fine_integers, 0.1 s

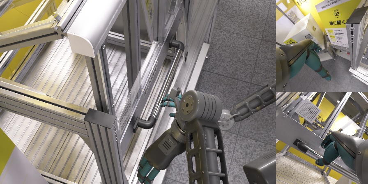R 533 -388 1228, 83 0 -56, 56 -1 83, 56, tips 15 11 125, 21 82 125, 4 82 125, -12 83 122. L 458 -22 1576, 1 -5 -100, -51 -86 3, 96, tips 15 12 123, 21 -106 124, 4 -106 125, -13 -107 122. Camera 356 348 2478, 21 -51 -83, -94 -35 -2
53281,-38768,122824,16378,16290,8683,5585,1494,1127,12455,2103,8218,12530,403,8205,12530,-1244,8288,12162,45753,-2163,157618,29872,-8255,388,9600,1502,1195,12310,2112,-10563,12425,396,-10616,12531,-1257,-10692,12153

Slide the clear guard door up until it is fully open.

56552,-38771,120496,16383,16273,8660,4656,1494,1627,12455,2103,7718,12530,403,7705,12530,-1245,7788,12162,45747,-2168,157621,29868,-8255,387,9600,1502,1195,12310,2112,-10562,12425,396,-10616,12531,-1257,-10692,12153
